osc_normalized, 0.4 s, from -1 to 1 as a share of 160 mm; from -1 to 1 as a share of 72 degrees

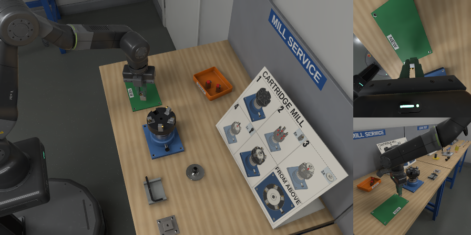R 595 112 76, 0 0 -100, 92 -40 0, 12. Camera 462 -712 1025, 19 56 -80, 95 -32 0

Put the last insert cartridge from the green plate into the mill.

[0.065, -0.495, 0.470, 0.001, -0.001, -0.350, 1.00]
